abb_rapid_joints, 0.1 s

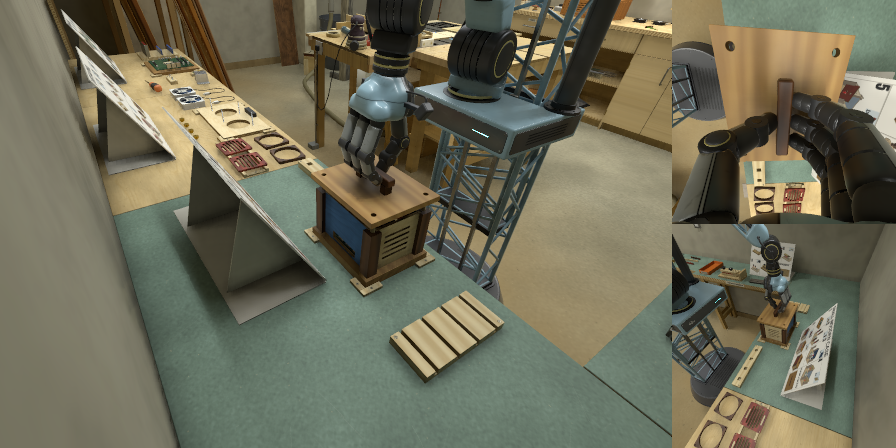R joints -11 15 13 123 -7 38 27, 550 199 209, 7 1 -100, 100 4 7, 12, tips 0 -19 176, 30 17 178, 0 16 178, -30 17 178. Torso joints 545. Base. Camera 949 692 554, -42 -67 -62, -85 52 2
MoveAbsJ [-10.8,15.0,13.4,123.2,-7.3,38.5,27.1], vmax, fine, tool0;
g_MoveTo 12.1;
Set_thumb [0.0,-19.0,175.5];
Set_index [30.3,16.6,177.7];
Set_middle [0.0,16.5,178.1];
Set_ring [-30.3,16.6,177.5];
Set_torso [545.1];
Set_base [0.0,0.0,0.0];

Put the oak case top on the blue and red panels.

MoveAbsJ [-11.0,15.2,13.3,123.2,-7.6,38.2,27.4], vmax, fine, tool0;
g_MoveTo 0.6;
Set_thumb [0.0,0.7,166.4];
Set_index [30.3,6.7,173.6];
Set_middle [0.0,4.6,173.4];
Set_ring [-30.3,6.8,173.6];
Set_base [0.1,0.0,0.0];
